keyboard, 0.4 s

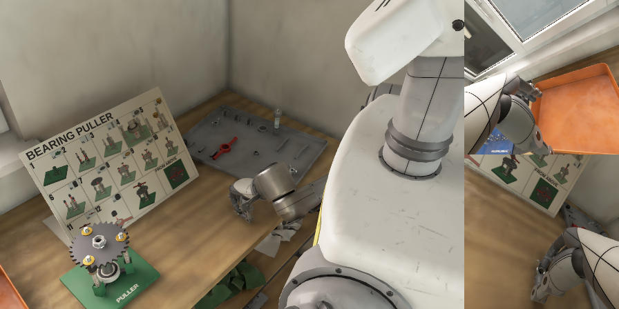R 30 851 780, 0 100 1, -57 0 82, 3, tips 17 37 122, 18 67 123, 7 47 73, -11 44 65. L -446 513 245, 0 100 0, 95 0 -32, 104, tips 9 10 133, 25 -112 135, 6 -113 135, -11 -113 131. Base. Camera 854, 0 63 78, 100 0 0

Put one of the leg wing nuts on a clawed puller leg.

R> a6 r28 s1 q1 x3 thumb 0 -2 1 index 0 1 0 middle 0 1 -4 ring 0 1 -3
